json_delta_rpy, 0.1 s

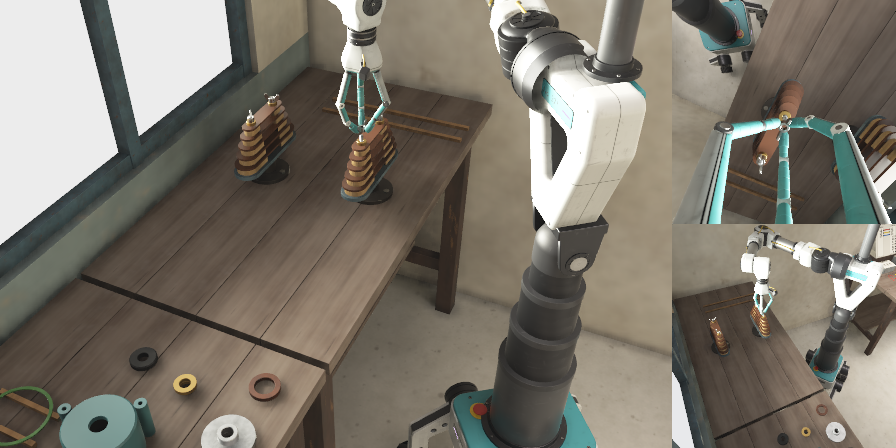R 302 -410 208, 0 0 -100, 79 -62 0, 13, tips 0 -13 199, 11 7 199, -11 6 200. Base. Camera 576 948 1051, -12 -77 -63, -98 17 -3

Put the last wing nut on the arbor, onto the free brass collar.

{"arm": {"position": {"x": 0.2, "y": 0.0, "z": -0.5}, "grip": 0.00}}
